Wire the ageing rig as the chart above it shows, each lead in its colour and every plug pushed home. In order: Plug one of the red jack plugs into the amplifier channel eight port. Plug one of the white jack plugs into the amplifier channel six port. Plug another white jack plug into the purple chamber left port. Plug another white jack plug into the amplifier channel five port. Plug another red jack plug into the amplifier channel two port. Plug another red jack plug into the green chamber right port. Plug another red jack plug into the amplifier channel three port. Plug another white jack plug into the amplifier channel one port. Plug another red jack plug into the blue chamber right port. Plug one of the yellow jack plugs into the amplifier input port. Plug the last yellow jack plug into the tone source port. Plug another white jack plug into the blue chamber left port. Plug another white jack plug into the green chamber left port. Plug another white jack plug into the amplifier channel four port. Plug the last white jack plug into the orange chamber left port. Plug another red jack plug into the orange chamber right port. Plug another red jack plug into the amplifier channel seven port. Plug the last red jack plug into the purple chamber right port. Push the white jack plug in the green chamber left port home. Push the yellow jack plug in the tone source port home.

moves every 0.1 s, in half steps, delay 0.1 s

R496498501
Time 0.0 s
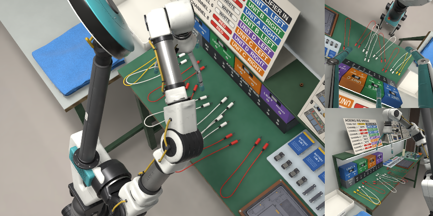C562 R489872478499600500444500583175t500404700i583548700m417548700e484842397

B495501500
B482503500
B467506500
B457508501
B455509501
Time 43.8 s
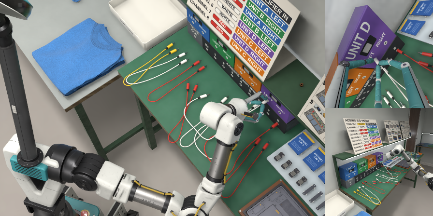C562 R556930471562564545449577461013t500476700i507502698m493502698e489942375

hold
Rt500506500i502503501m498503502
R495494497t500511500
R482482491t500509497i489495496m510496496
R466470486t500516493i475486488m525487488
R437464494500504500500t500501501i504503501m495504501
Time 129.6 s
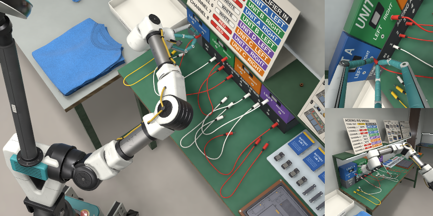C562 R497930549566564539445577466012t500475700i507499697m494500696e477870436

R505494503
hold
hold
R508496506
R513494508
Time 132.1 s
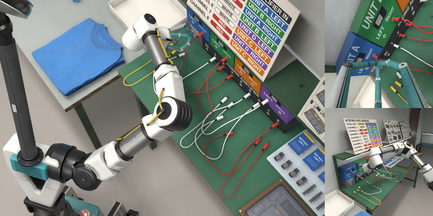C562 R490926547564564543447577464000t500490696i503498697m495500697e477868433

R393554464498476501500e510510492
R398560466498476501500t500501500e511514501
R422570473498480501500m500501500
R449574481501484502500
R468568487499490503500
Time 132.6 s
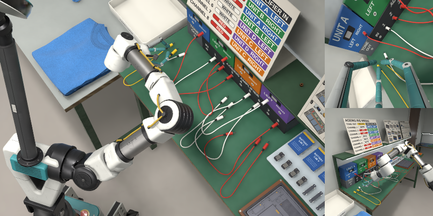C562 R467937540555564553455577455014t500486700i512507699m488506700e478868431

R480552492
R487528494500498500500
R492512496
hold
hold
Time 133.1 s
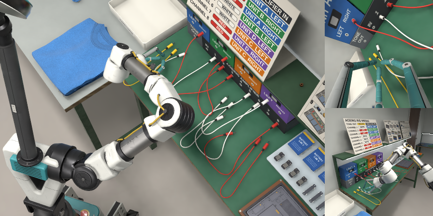C562 R463948538553564556456577453014t500486700i512507699m489507700e478870433

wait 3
R498496501
hold
hold
R497498499
hold
hold
R514500516t500498500i502501500m498501500
R530504534
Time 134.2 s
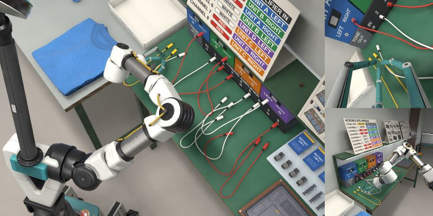C562 R463948539552564556456577453014t500486700i512507699m489507700e478870434

R544512549t500498500m498501500
R546516554
R545520553499502498500
R541524547e507528527
R530528534
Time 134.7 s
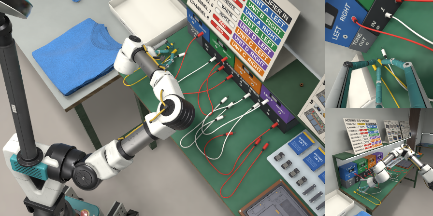C562 R473952550553565555456576452018t500484700i513508699m486508700e479873438

R517528520
R499518503
R487508487
R480504479i502503501
R478502478
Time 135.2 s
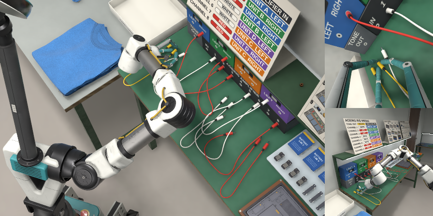C562 R476957553554564555457577453016t500484700i512505699m487506699e479876441

R482500485i502504502m499504501
hold
Ri502505502m499505501
R494500496i501506501
Rm499505501
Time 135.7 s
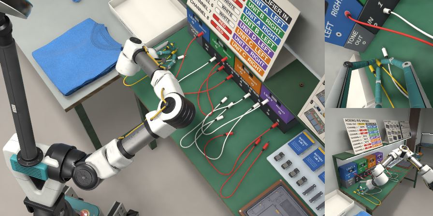C562 R473957550554564555457577453017t500484700i514505700m487506699e479876441

hold
R494498496i501507501m498506501
R494496496
R494496494i501507500m498506501
R495498491
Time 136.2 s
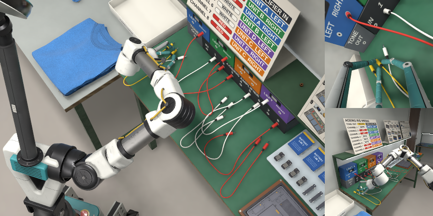C562 R473956550554564555457577453018t500484700i514508700m487508699e479875440

R496502493
R496506493i502505501
R496506495i502504501
Rm499504501
hold
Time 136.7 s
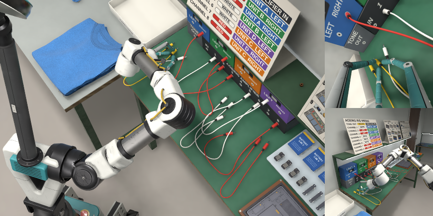C562 R473956549554564555457577453019t500484700i513508699m486507699e479875440

hold
Rt500491500i479488492m522488491
Ri479488491
hold
Ri486498495m514498495
Ri487501496m513501496
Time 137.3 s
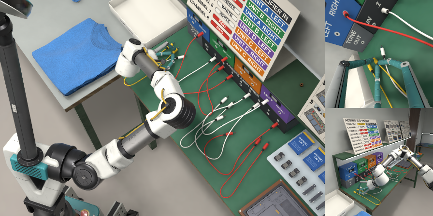C562 R473957549553564555456577453013t500476700i507499696m493499696e479876440

hold
hold
hold
hold
hold
R497476499
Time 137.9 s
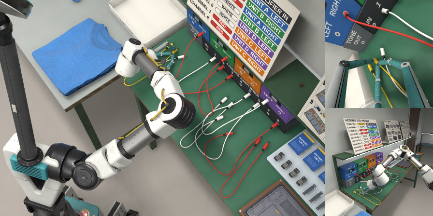C562 R472957549553564555456577453013t500475700i507500696m493500696e479876440

R499452498
R503418497500502500500
R508398493500506500500
R512384492500512500500e493472473
R515384487500514500500
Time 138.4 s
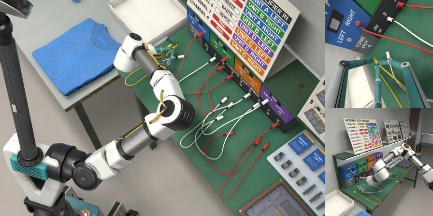C562 R473948549554564555456577453013t500475700i507501696m493500696e478872436

R537404477500514500500
R562432465500514500500
R587458452500516500500
R594480448500516500500e534532444
R584514453500514500500
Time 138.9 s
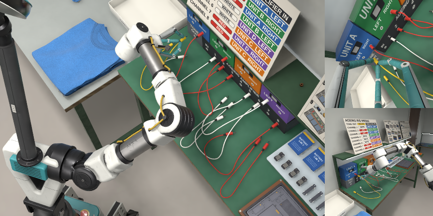C562 R484927542559565548451576458013t500475700i507501696m493500696e479868427

R566550463499510498500
R536582482499506498500
R509598497
R493594517
R487582532
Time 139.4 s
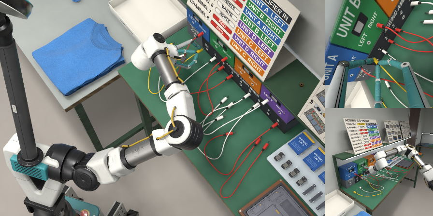C562 R498939535563565544448576462013t500475700i507501696m493500696e485876421

R493558536
R502536531
R504516518e504518520
Re508518506
hold
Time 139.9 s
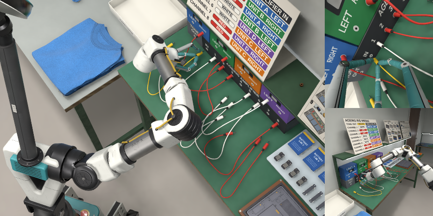C562 R498952542563564543448576462013t500475700i507501696m493500696e484878430

hold
R497498499
hold
R501500502503500497500
R504502507506500494500
R507502508
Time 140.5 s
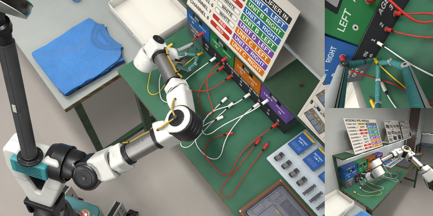C562 R498952542563564544448577462013t500475700i507501696m493500696e485879430

R509500508503502495500
R508496506
R506496504
R508496504
R508494506
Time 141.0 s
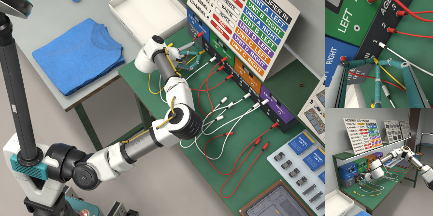C562 R500952544565561545450579464013t500475700i507501696m493500696e484879432

hold
hold
hold
R508494504
R513492508
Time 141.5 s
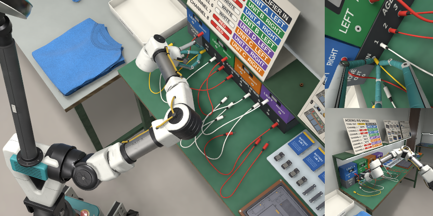C562 R501952545565561545450579464013t500475700i507503697m493502697e484879432

R518490511
R519490513
R520490515
R522490516
hold
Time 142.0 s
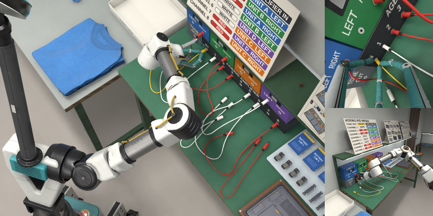C562 R504951546565562544450579464016t500475700i507506697m493506697e484879432

R513494506
R502500499i486491495m513491495
R494504494
R492502494
Ri487495496m513496496
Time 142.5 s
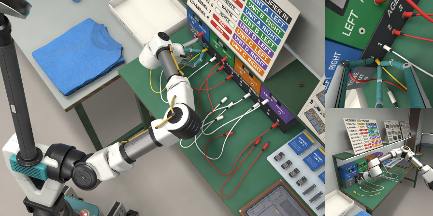C562 R504951546565562545450579464015t500475700i507506697m493505697e484879432

Ri488498496
hold
hold
Rt500506500i505503503m496503503
Rt500511500
Rt500510497i492495497m509495497
